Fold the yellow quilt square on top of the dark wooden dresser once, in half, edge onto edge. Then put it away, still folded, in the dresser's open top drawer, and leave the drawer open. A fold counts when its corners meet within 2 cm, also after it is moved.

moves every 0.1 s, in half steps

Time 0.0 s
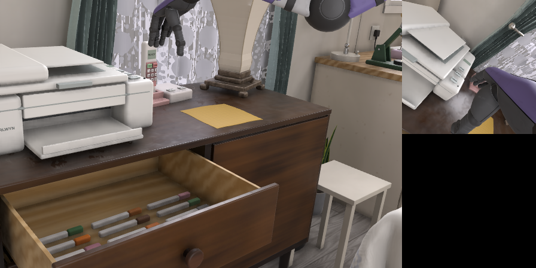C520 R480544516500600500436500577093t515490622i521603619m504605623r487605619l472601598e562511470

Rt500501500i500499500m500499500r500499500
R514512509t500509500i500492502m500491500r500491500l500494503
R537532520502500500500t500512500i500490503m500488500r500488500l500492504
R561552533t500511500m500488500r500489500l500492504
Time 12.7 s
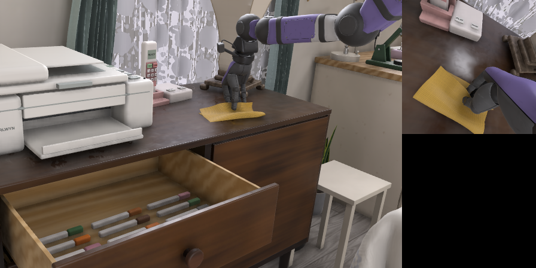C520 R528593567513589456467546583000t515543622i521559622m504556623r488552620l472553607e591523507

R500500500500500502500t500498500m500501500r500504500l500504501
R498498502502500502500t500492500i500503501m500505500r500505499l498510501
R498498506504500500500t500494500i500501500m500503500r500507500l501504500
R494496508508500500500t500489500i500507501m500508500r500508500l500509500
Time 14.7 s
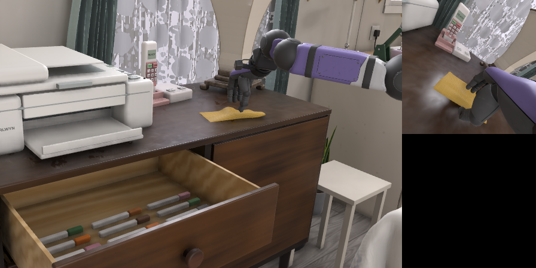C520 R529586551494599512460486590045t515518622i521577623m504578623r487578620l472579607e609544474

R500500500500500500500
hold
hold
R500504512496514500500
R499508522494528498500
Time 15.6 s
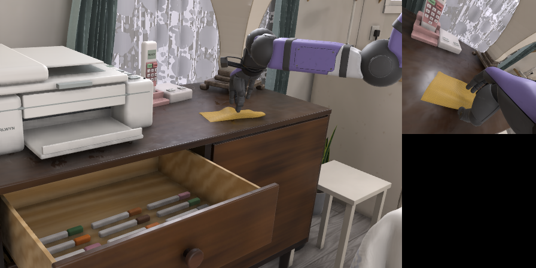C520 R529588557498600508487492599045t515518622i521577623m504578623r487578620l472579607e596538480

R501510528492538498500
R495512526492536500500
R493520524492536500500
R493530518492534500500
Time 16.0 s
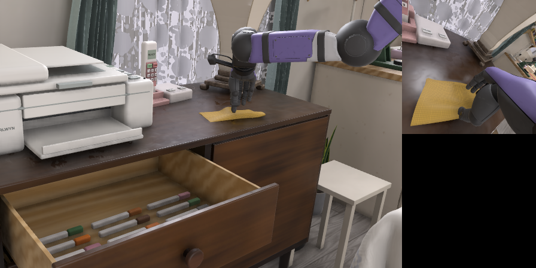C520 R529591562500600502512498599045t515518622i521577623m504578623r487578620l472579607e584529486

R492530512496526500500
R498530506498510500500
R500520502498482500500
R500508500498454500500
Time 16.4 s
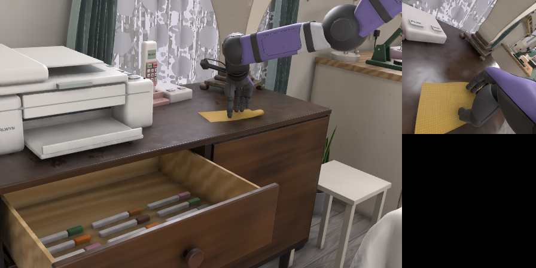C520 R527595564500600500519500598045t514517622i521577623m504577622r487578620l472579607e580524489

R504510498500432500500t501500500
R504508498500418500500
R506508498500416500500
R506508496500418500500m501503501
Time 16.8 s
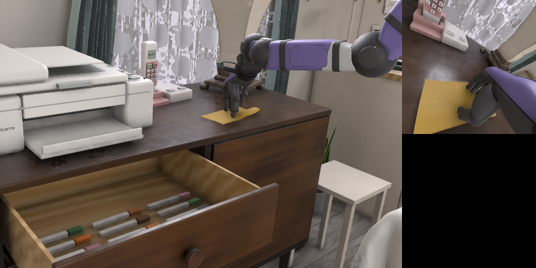C520 R527595564500600500470500595044t516518622i521578623m504576622r487578620l472579607e597537486

R506508494500422502500
R506508496500426502500t498499500
R506508496500428500500m500504501
R504508496500426500500t497499500
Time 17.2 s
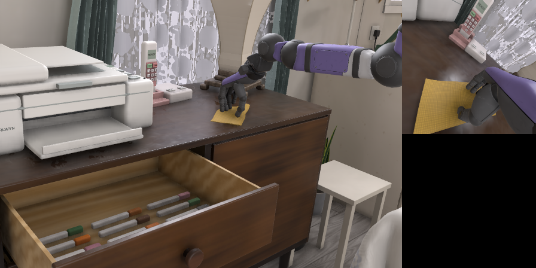C520 R527595564500600500428500569044t516518622i521578623m504576622r487578620l472579607e609541489

R504508494500424500500
R506508496498420500500t497499501
R504508496498416500500
R506508496498420500500t498498501m500504502
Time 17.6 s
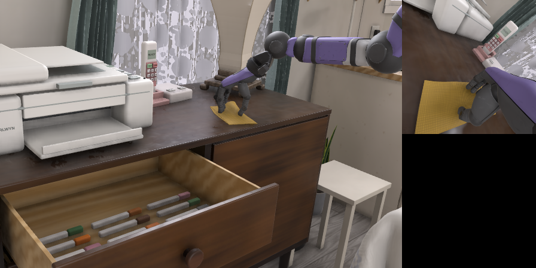C520 R527595564500600501403500523044t515518622i521578623m504577623r487578620l472579607e609534504

R504508494498430500500
R506500494498464500500i500499500
R504488494498502500500
R504480490498526500500t500499500m501502500
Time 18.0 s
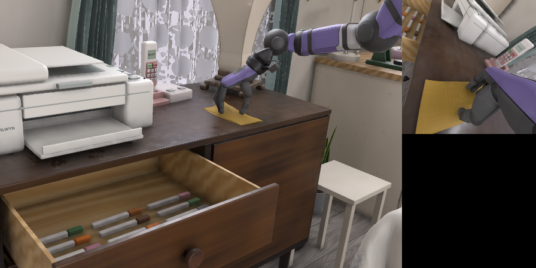C520 R528595563500600500400500497047t514517623i521577623m504580624r487578620l472579607e607527513

R502472496500534502500t501501499m500499499
R508478490502534502500m500497499
R515488481502534502500
R517492477504536500500t501500500m500498499
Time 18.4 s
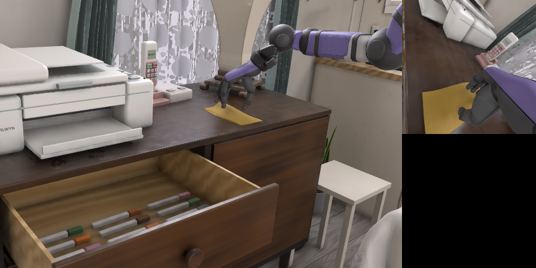C520 R529590562499600501402499521045t514518622i521577623m504579623r487578620l472579607e611535503

R517492477504536500500
R517492475504534502500
R517492477504534502500
R517492475504534500500
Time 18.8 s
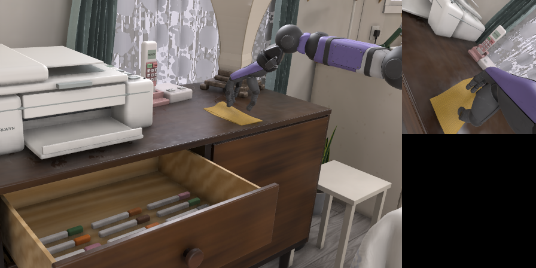C520 R533589557499600503410497544045t515518622i521577623m504577623r487578620l472579607e616543489

R517492475504536500500
R517492477504536500500
R517494475504536498500
R517492477506534498500
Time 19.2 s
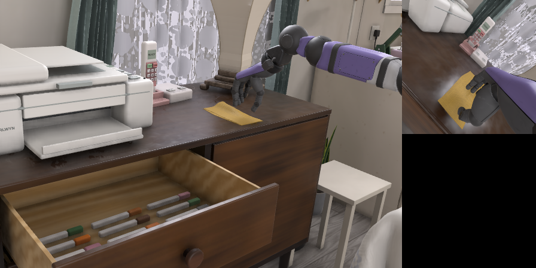C520 R536587553499600505422496562045t515518622i521577623m504577623r487578620l472579607e620546477

R517492477506534498500
R513496483504524498500
R504498492
hold
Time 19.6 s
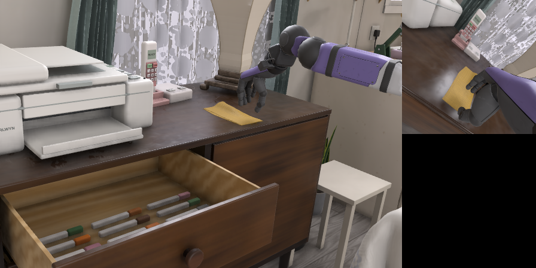C520 R539586549501600508436495576045t515518622i521577623m504578623r487578620l472579607e620547473

hold
R498500500500500500500
R500502500
hold
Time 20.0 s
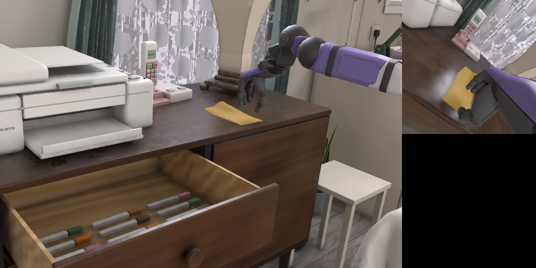C520 R539586549501600508436495576045t515518622i521577623m504578623r487578620l472579607e620547473

hold
R498516502492504496500
R496534502484508489500
R492542502483510487500
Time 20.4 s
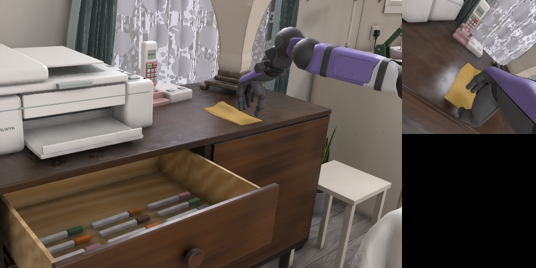C520 R539590549506600501438502579045t515518622i521577623m504578623r487578620l472579607e617546474

R494540500487508487500
R498530500492506494500
R498520500
hold
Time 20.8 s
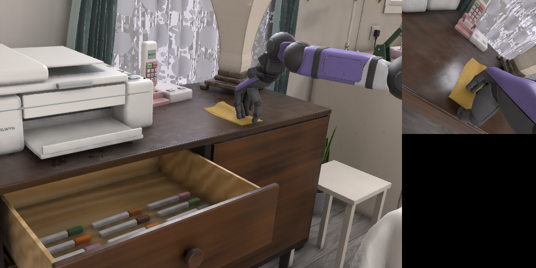C520 R538595549509600497441508581044t515518622i521576623m504577623r487578620l472579607e613545477

R502508498i500501500
R508508492500496498500i500503500
R515508487500494498500
R521510479506494504500
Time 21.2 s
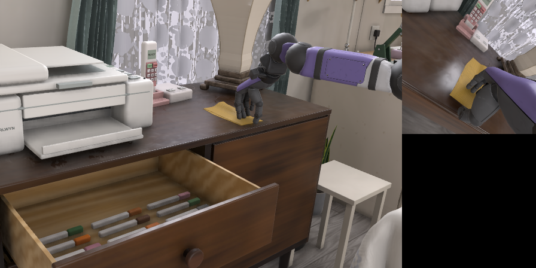C520 R539595548509600498439507579047t515517622i521580623m504578623r487578620l472579607e614545476

R525514477514494511500i501500500
R523518477523494517500i501498500
R519518483527494521500t500502500i500495500m500498500r500499500l500499500
R515520485529496523500t500504500i500496500m500499500r500496500l500496501
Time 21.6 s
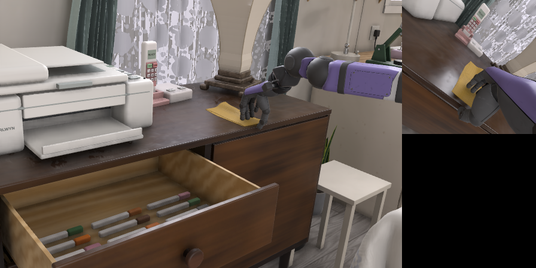C520 R542597546496599515437486576046t515518622i521581623m504577623r487577620l472579607e626549468

R511520486529498523500t500503500m500497500l500497500
R508518488527498521500t500502500i500494500m500497500
R508516488523498519500t500499500m500495500r500497500l500497500
R510512488517500515500r500497500
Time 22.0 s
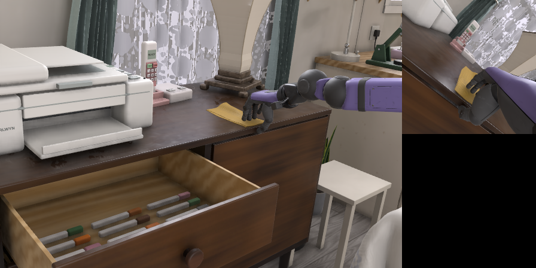C520 R542598545481593532440463571043t515520622i521580623m504576623r487573620l472575608e636550461

R510510488514500511500i500490500m500495500r500495500l500495500
R510508488512500508500i500489500m500495500
R508508488512500510500i500488500m500495500r500495500l500495500
R510508488513500513500i500498500m500495500
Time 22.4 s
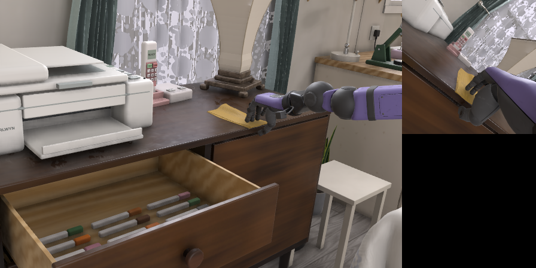C520 R544599543474588540444452568039t515519622i521574624m504572623r487568620l472570608e640549459

R510508488515500513500m500494500r500495500l500495500
R510508488517500515500
R508508488521500517500m500493499r500496500l500496500
R510508488525500519500t500501500i500497500m500497499r500499500l500499500
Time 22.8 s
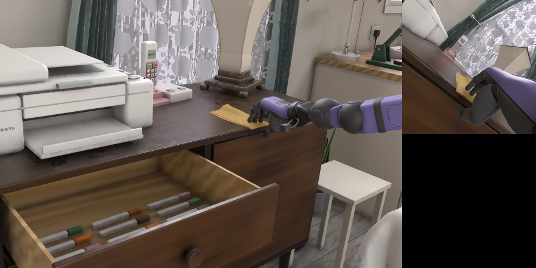C520 R545599542465578551450438560037t515519622i521574623m504569624r487564620l472565608e643549457

R510508488527500521500t500506499i500494499m500497498
R508500490521500517500t500504500i500495500m500495499r500496500l500498500
R504490492513500513500t500506500i500494500m500494500r500494500l500496500
R502484494510498508500t500504500r500494500
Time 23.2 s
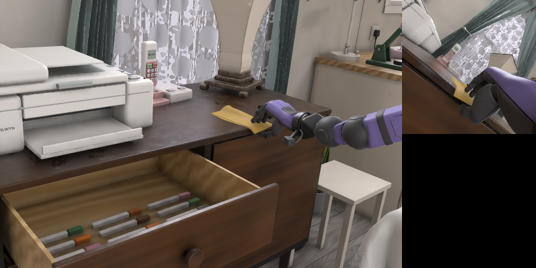C520 R546598540457567561457426552026t515525622i521567623m504564623r487559620l472562608e644549457

R502484498t500505500i500494499m500495500l501497500
R502488500502500500500t500505500i500494499m500495500l501497500
R498490502496500498500i500495499m500495500l500498500
Rt500505500i500498500m500496500
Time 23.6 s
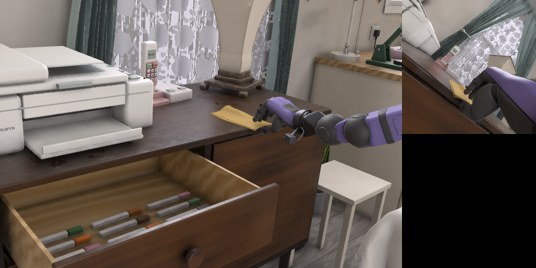C520 R546596540457567561457426551015t515530622i521560622m504558623r487557620l472559608e645549457

R500496502t500505500i500499500m500498500
Rt500505500
Rt500505500i500498500
Rt500505500i500497499
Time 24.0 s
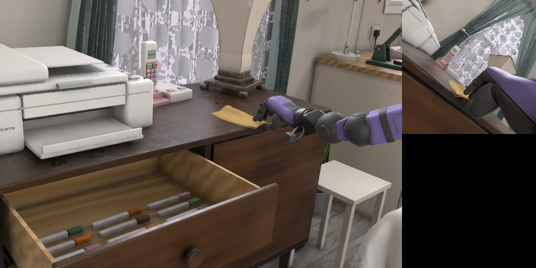C520 R546595540457567560457426551008t515536622i521559622m504557623r487557620l472559608e645549456

Rt500504499m500498500r500495500l500495500
Rt500502500m500499500r500500499l501500500
Rt500503499m500499499r500496500l500497500
Rt500505498i500499500m500499499
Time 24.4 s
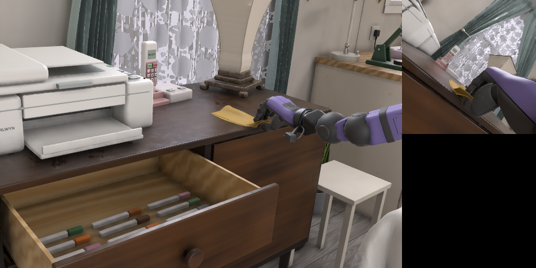C520 R546595540457567560457426551002t516539621i521557621m504555623r487555620l472557607e645549456

Rt500505498
hold
hold
hold
R496494506486500491500t500504499m500498500l501499500
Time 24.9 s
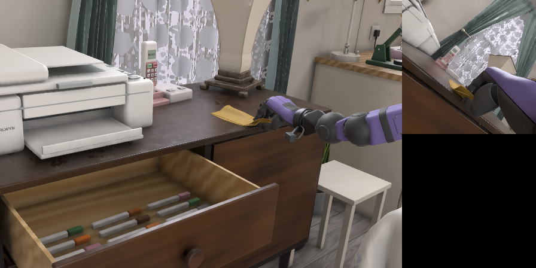C520 R546596540457567560457426552001t516540621i521557622m504555622r487553620l472555607e645549456

R494486510473496483500i500498500
R491478514467494481500
R493476514467494481500t500505498i500497499m500498499r500499500l500499500
R487460513467496479500t500504499m500497499r500498500l500498500
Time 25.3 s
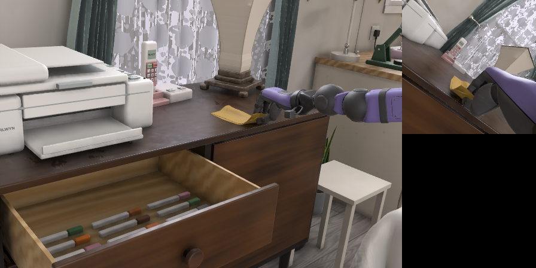C520 R545592542466584542446446564001t516540621i521557622m504555623r487552620l473554607e645549455

R483440515469494477500t500503499i500498499m500498499
R482422511471490475500t500504499
R482408509473488475500t500505498i499497499m501497499
R480394497481484479500t500506498
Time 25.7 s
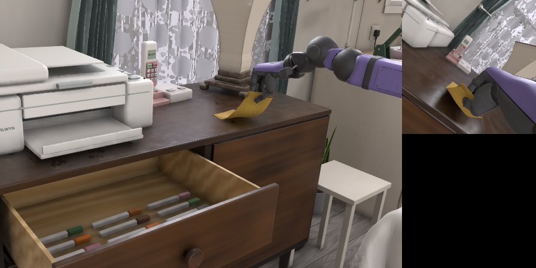C520 R541576544479595523434469568000t516541621i521557621m504555623r487551620l473552607e637550461

R479390487489480486500
R483404483494480490500
R485422487498484492500
R492456492
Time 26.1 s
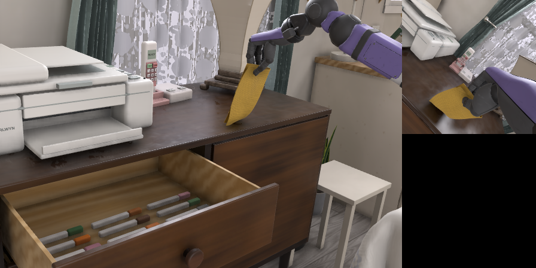C520 R538558541483597518424475560000t516541621i521557621m504555623r487551620l473552607e629549467

hold
hold
hold
hold
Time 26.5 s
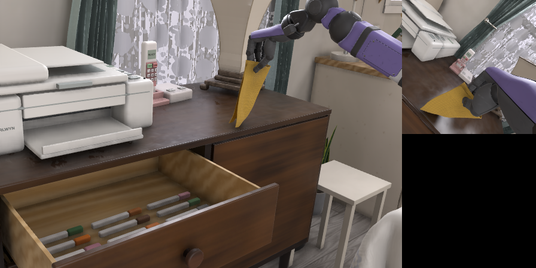C520 R538557541483597518424475560000t516541621i521557621m504555623r487551620l473552607e628549468

hold
hold
hold
hold
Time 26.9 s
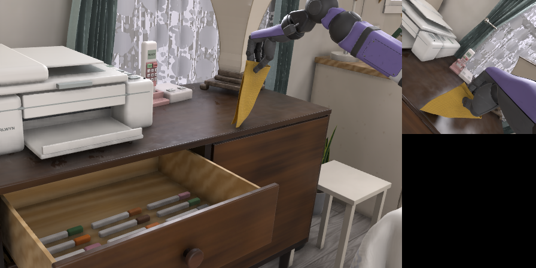C520 R538557541483597518424475560000t516541621i521557621m504555623r487551620l473552607e628549468

hold
hold
hold
hold
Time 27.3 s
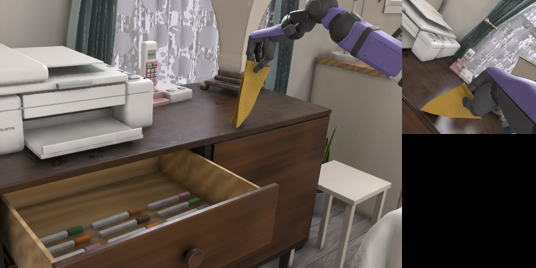C520 R538557541483597518424475560000t516541621i521557621m504555623r487551620l473552607e628549468

hold
hold
hold
hold
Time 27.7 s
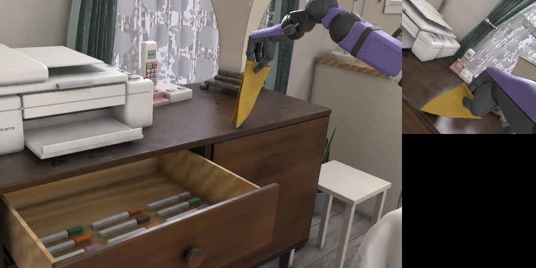C520 R538557541483597518424475560000t516541621i521557621m504555623r487551620l473552607e628549468

hold
hold
hold
hold
B500504500
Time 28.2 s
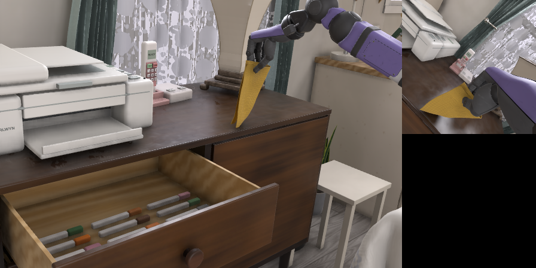C520 R538557541483597518424475560000t516541621i521557621m504555623r487551620l473552607e628549468

B500515500
B500531500
B500546500
B499552499
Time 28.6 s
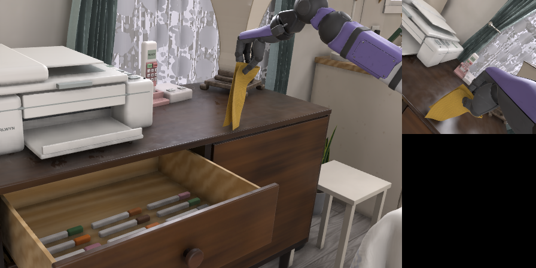C520 R528557532483597518424475560000t516541621i521557621m504555623r487551620l473552607e620549462

B499548499
B500535500
B500518500
hold
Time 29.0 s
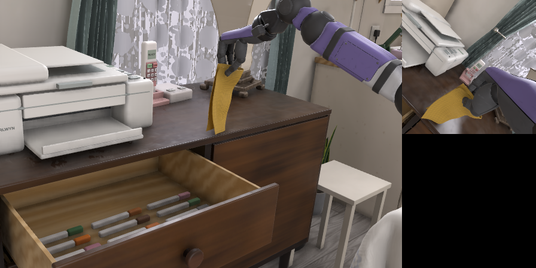C520 R518557524483597518424475560000t516541621i521557621m504555623r487551620l473552607e608549452

hold
hold
hold
hold
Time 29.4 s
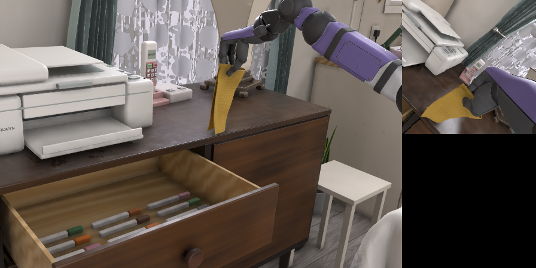C520 R519557525483597518424475560000t516541621i521557621m504555623r487551620l473552607e609549452

hold
hold
hold
hold
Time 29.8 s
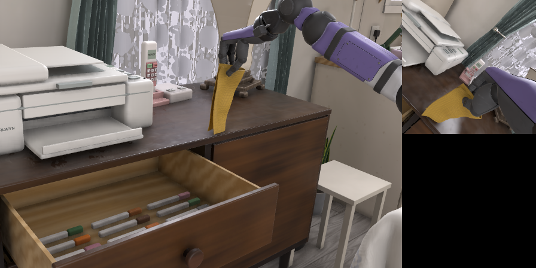C520 R519557525483597518424475560000t516541621i521557621m504555623r487551620l473552607e609549452

hold
hold
hold
hold
